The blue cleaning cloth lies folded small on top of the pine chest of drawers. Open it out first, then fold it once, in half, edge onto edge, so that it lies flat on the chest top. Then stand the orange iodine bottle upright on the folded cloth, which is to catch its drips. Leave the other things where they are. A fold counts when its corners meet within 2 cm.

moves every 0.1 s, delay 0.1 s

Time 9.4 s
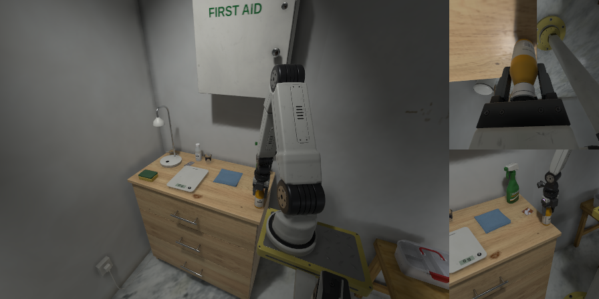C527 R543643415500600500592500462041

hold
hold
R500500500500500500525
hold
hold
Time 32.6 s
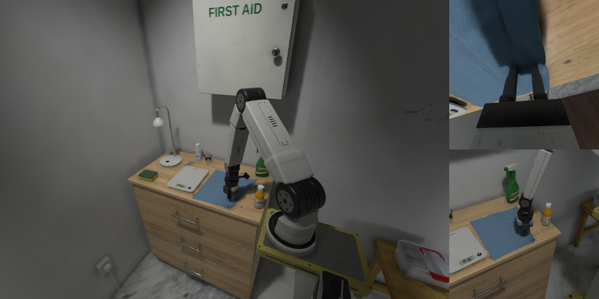C527 R510659426500600501568501427022

hold
hold
R500501500500500500490
R500501500500500500490
R500500500500500500494
R500500500500500500494
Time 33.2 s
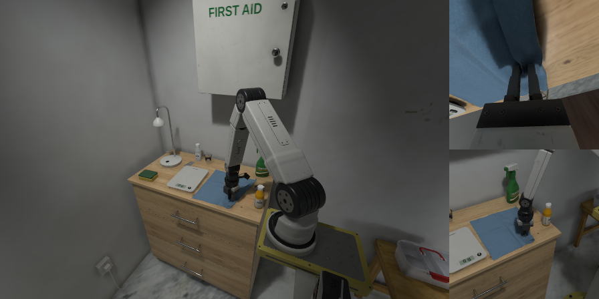C527 R510659426500600500568501427010

hold
R500500500500500500495
hold
hold
R502494499500496500500
R506481496500489500500
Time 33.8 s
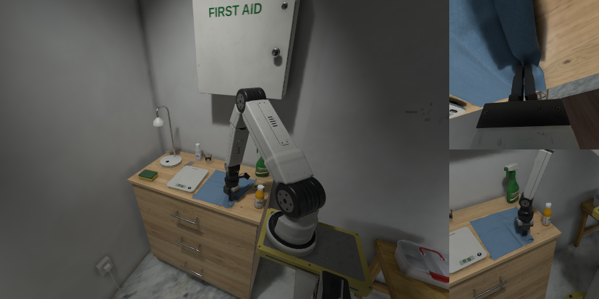C527 R510659426500600500568500427002

R507478495500487500500
R505488497
hold
hold
hold
